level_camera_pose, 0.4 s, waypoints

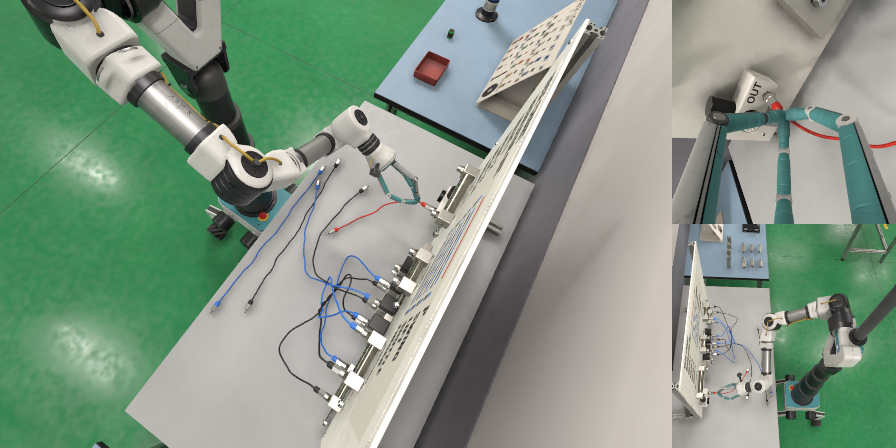R 252 911 470, 68 56 -47, -46 83 32, 0, tips 0 -3 197, 4 4 198, -6 3 198. Base. Camera 1038, 2 92 39, 100 -2 0
R563728368568556453454583532000t500500500i500500500m500500500 B500500500

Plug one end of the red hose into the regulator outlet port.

R563728368568556453454583532019t500488503i510505502m492505501 B500501500
